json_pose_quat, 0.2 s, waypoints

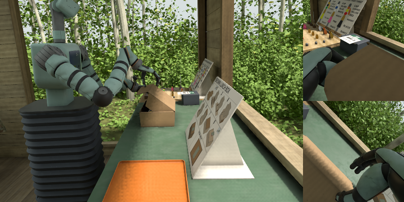R 493 -76 215, 11 9 -99, 99 0 11, 50, tips 13 8 104, 18 70 105, 3 71 105. L 506 116 114, 72 -40 -57, -49 -87 -1, 0, tips 16 -34 103, 18 -45 106, 6 -44 105. Base. Camera 505 -1352 434, -1 97 -24, 100 0 -6
{"right": {"position": [0.493, -0.076, 0.215], "rotation": [0.005, 0.703, 0.708, 0.071], "gripper": 0.050, "thumb": [0.013, 0.008, 0.104], "index": [0.018, 0.070, 0.105], "middle": [0.003, 0.071, 0.105]}, "left": {"position": [0.506, 0.116, 0.114], "rotation": [0.112, 0.856, -0.228, 0.451], "gripper": 0.000, "thumb": [0.016, -0.034, 0.103], "index": [0.018, -0.045, 0.106], "middle": [0.006, -0.044, 0.105]}, "base": [0.000, 0.000, 0.000]}

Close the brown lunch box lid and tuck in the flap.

{"right": {"position": [0.492, -0.059, 0.204], "rotation": [0.010, 0.676, 0.735, 0.043]}, "left": {"position": [0.506, 0.114, 0.112], "rotation": [0.118, 0.856, -0.232, 0.447], "thumb": [0.018, -0.066, 0.084], "index": [0.015, -0.018, 0.091], "middle": [0.004, -0.035, 0.100]}}
